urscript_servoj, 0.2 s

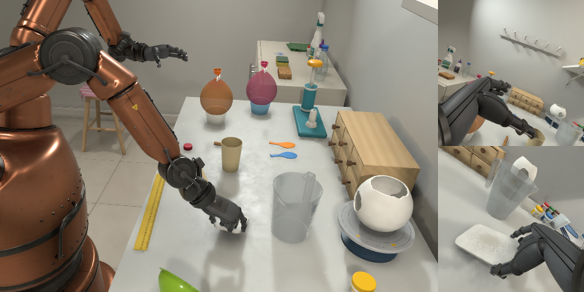R joints -27 67 -33 91 -20 -9 56, 616 -65 50, 6 25 -97, 97 -25 0, 44, tips 13 1 105, 13 78 105, 5 37 53, -8 35 48. L joints 62 21 -3 119 97 79 -88, 386 433 294, 64 -74 -19, -77 -60 -23, 81, tips 13 10 103, 18 -89 104, 3 -89 105, -11 -90 102. Torso joints 104. Camera 625 -701 670, -5 85 -53, 100 8 3
servoj([-0.4694, 1.1749, -0.5678, 1.5846, -0.3544, -0.1656, 0.9743]) # right
rq_move(116) # right
set_thumb([0.013, 0.001, 0.105]) # right
set_index([0.013, 0.078, 0.105]) # right
set_middle([0.005, 0.037, 0.053]) # right
set_ring([-0.008, 0.035, 0.048]) # right
servoj([1.0802, 0.3701, -0.0609, 2.0828, 1.6936, 1.3766, -1.5272]) # left
rq_move(0) # left
set_thumb([0.013, 0.010, 0.103]) # left
set_index([0.018, -0.089, 0.104]) # left
set_middle([0.003, -0.089, 0.105]) # left
set_ring([-0.011, -0.090, 0.102]) # left
set_torso([0.104])

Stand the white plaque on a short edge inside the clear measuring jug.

servoj([-0.5962, 1.2150, -0.6719, 1.5355, -0.3226, -0.0007, 0.9627]) # right
rq_move(162) # right
set_thumb([0.014, 0.020, 0.104]) # right
set_index([0.014, 0.058, 0.105]) # right
set_middle([0.005, 0.038, 0.053]) # right
